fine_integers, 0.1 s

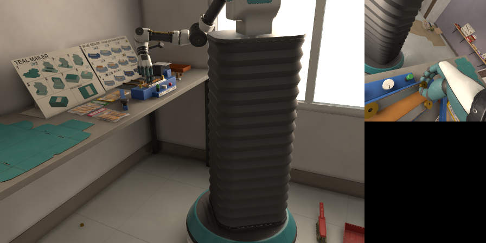R 412 -352 871, 0 1 -100, -8 100 1, 15, tips 15 32 124, 24 61 125, 6 63 125, -10 43 56, -22 42 51. Base. Camera 395 1231 1277, -9 -92 -38, -99 11 -5
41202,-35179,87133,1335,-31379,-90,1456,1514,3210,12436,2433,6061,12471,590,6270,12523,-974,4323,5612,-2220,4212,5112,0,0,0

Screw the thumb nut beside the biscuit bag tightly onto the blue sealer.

41105,-35364,87078,1328,-31375,-92,0,1536,4282,12144,2347,5626,12336,546,5693,12307,-982,4335,5607,-2191,4221,5116,0,-3,-1
